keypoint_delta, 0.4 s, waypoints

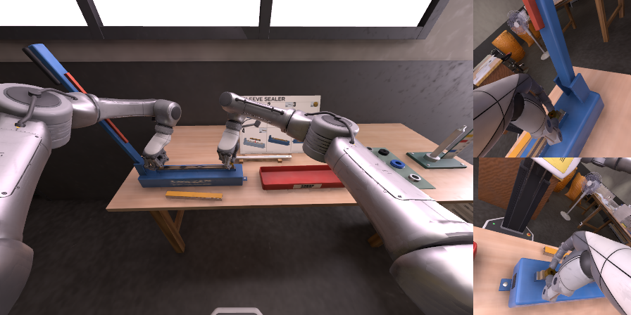R -25 458 493, 0 100 0, -43 0 -90, 4, tips 18 37 121, 21 65 123, 7 49 68, -11 47 60. L -321 459 482, 0 100 0, 44 0 90, 4, tips 17 -36 122, 19 -65 123, 7 -49 68, -11 -47 60. Base. Head 0 40. Camera 549, 0 65 76, 100 0 0

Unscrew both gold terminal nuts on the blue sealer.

R500500501510500499494500499t500499500i500500500m500499501r500500500 L499500499509499500492499500t500501500i500499500m500500500r500501501 B500500500
